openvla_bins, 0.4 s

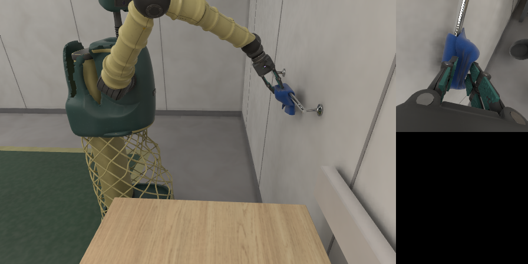R 362 -212 1135, 58 74 34, -81 49 32, 29. Camera 1537, -2 -89 -46

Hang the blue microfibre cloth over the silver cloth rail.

128 128 129 128 128 128 107
